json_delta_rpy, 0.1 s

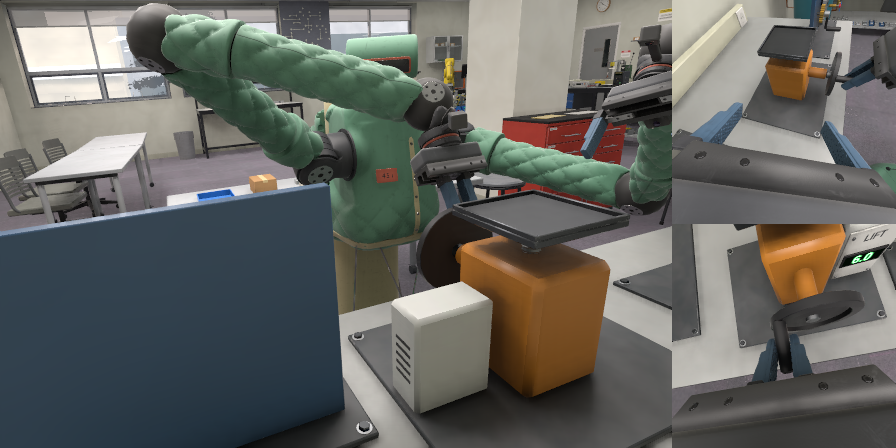R 723 -202 1020, 56 0 -83, 0 -100 0, 18. L 829 -2 1131, 30 -75 -59, -95 -16 -27, 110. Camera 1242 -622 1242, -89 33 -32, 37 93 -6

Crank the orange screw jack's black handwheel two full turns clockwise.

{"right": {"position": {"x": 0.4, "y": -12.7, "z": 6.4}, "grip": 0.14}, "left": {"position": {"x": 0.0, "y": -0.7, "z": 0.0}}}
